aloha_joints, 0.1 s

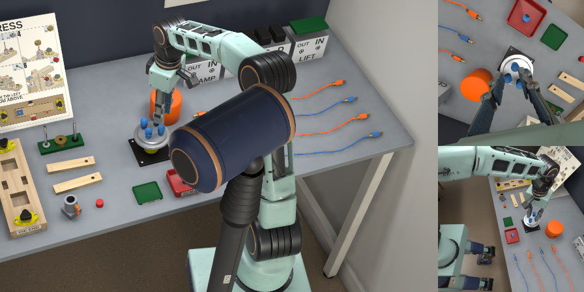R joints -6 24 19 95 -8 62 -31, 495 180 1008, 0 0 -100, -85 52 0, 32. Torso joints 329. Base. Camera -798 423 2427, 62 -20 -76, -17 -98 12
[-0.109, 0.420, 0.334, 1.657, -0.147, 1.086, -0.537, 0.24, 0.329, 0.000, 0.000, 0.000]

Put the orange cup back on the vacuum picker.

[-0.086, 0.516, 0.332, 1.497, -0.174, 1.160, -0.573, 0.24, 0.329, 0.000, 0.000, 0.000]
